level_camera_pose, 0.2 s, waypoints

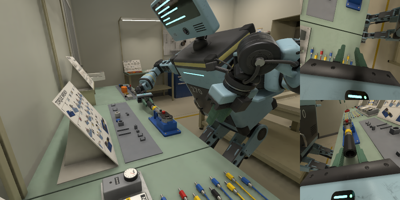R -23 314 959, 32 23 -92, -94 0 -33, 35. L 186 195 419, -16 89 44, 94 0 34, 30. Base. Camera 368, -2 28 96, 100 6 0
R494578490532523408406500467035 L547549355484589544594500534030 B500500500

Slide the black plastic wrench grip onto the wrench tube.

R495578487532523408406500467000 L546549355
